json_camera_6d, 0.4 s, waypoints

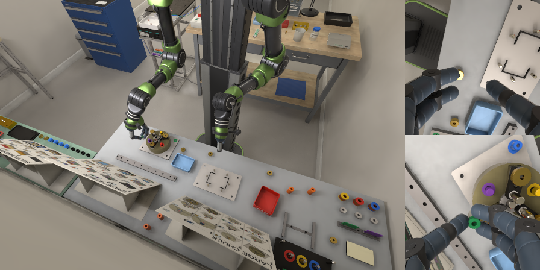R -320 6 1014, 5 57 82, 72 -59 37, 4, tips 0 -12 145, 12 7 146, -12 10 147. L 88 50 935, 5 57 82, -18 81 -56, 30, tips 0 24 145, 12 -23 146, -12 -22 147. Base. Camera 1808, -4 -58 -81
{"right": {"position": [-0.320, 0.006, 1.014], "rotation": [-0.694, -0.569, 0.440, 0.718, -0.589, 0.371], "gripper": 0.004, "thumb": [0.000, -0.012, 0.145], "index": [0.012, 0.007, 0.146], "middle": [-0.012, 0.010, 0.147]}, "left": {"position": [0.088, 0.050, 0.935], "rotation": [0.983, 0.116, -0.143, -0.176, 0.812, -0.556], "gripper": 0.030, "thumb": [0.000, 0.024, 0.145], "index": [0.012, -0.023, 0.146], "middle": [-0.012, -0.022, 0.147]}, "base": [0.000, 0.000, 0.000]}

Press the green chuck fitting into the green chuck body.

{"right": {"position": [-0.246, -0.017, 1.028], "rotation": [-0.826, -0.434, 0.359, 0.561, -0.693, 0.453], "gripper": 0.000, "thumb": [0.000, -0.009, 0.144], "index": [0.012, 0.006, 0.146], "middle": [-0.012, 0.006, 0.145]}, "left": {"position": [0.088, 0.050, 0.935], "rotation": [0.983, 0.116, -0.142, -0.176, 0.812, -0.556], "gripper": 0.030, "thumb": [0.000, 0.024, 0.145], "index": [0.012, -0.023, 0.146], "middle": [-0.012, -0.023, 0.147]}, "base": [0.000, 0.000, 0.000]}
